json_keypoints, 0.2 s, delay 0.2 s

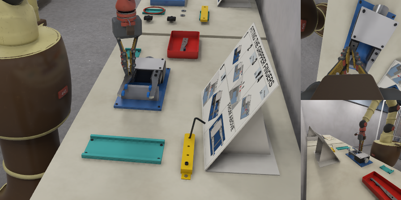R 454 46 91, 0 0 -100, 82 57 0, 8. Base. Camera 984 -1097 691, -32 80 -50, 93 36 -1
{"arm": {"points": [453.7, 46.4, 211.2, 442.6, 38.4, 91.2, 465.7, 54.3, 91.3]}, "base": [0.0, 0.0, 0.000]}

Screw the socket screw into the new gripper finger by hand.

{"arm": {"points": [456.1, 47.5, 210.6, 442.8, 47.1, 90.6, 470.0, 47.2, 90.7]}, "base": [0.0, 0.1, 0.000]}
